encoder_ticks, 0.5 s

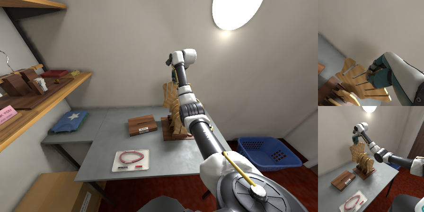R joints 68 32 61 15 -91 -1, 610 -538 369, 3 -3 -100, 94 -33 4, 0, tips 16 39 124, 20 55 125, 3 52 125, -12 49 120, -27 49 108. Torso joints 361. Base. Head -33 36. Camera 80 -54 696, 66 -44 -61, -54 -84 1
2827,2413,2747,2219,1011,2034,0,16,39,124,20,55,125,3,52,125,-12,49,120,-27,49,108,361,0,0,2048,1673,2458

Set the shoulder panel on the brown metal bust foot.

2834,2356,2757,2204,1007,2018,0,15,75,103,20,31,113,5,38,117,-12,48,120,-27,49,108,361,0,0,2048,1673,2458
